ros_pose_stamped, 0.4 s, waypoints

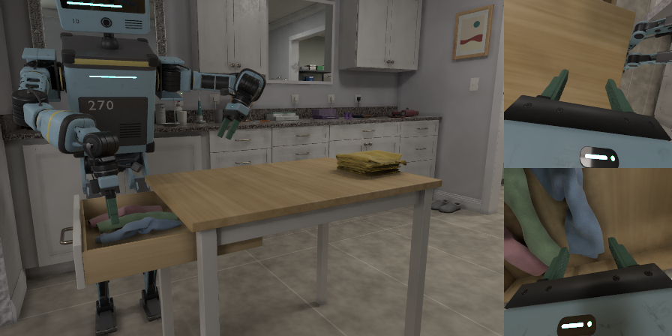R 624 -80 709, 8 6 -100, 100 1 8, 73. L 465 338 910, -1 -49 -87, -100 0 1, 70. Base. Camera 1630 -150 1017, -87 45 -18, 46 89 -1
right_pose: {position: {x: 0.6243, y: -0.0796, z: 0.7093}, orientation: {x: 0.703, y: 0.710, z: 0.048, w: 0.007}}
right_gripper: {position: 0.0730}
left_pose: {position: {x: 0.4648, y: 0.3382, z: 0.9099}, orientation: {x: 0.686, y: -0.682, z: 0.174, w: 0.184}}
left_gripper: {position: 0.0702}
base: {forward: 0.0000, left: 0.0000, turn_left: 0.000}

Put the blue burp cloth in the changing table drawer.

right_pose: {position: {x: 0.6251, y: -0.0792, z: 0.7038}, orientation: {x: 0.704, y: 0.709, z: 0.045, w: 0.007}}
right_gripper: {position: 0.0699}
left_pose: {position: {x: 0.4647, y: 0.3380, z: 0.9101}, orientation: {x: 0.686, y: -0.682, z: 0.175, w: 0.184}}
base: {forward: 0.0000, left: 0.0002, turn_left: 0.000}
